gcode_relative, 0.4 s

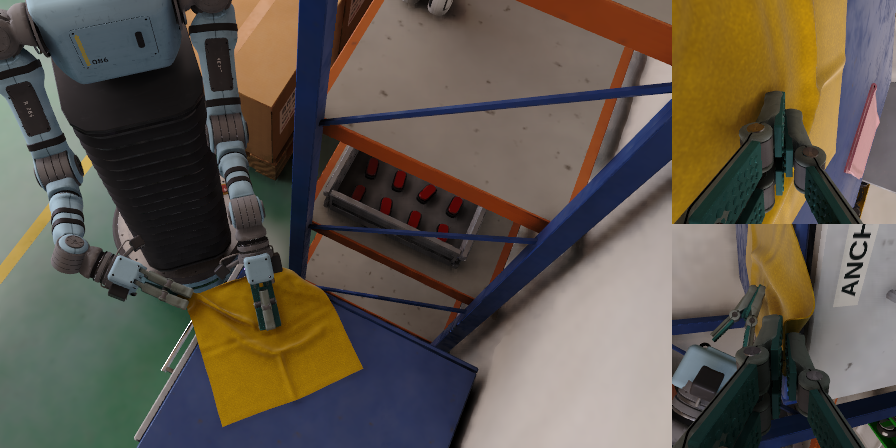R 604 -11 1138, 56 78 -29, -17 -23 -96, 2. L 703 144 1129, 84 -5 -55, 55 -4 84, 0. Camera 1025 68 2367, -36 21 -91, 33 94 8

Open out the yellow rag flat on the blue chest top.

T1 G91 G1 X2.2 Y0.2 Z-0.6 A0.1 B0.5 C-0.5 S0.0
T2 G91 G1 X7.5 Y-0.3 Z-4.0 A-0.1 B-1.7 C-0.6 S0.0
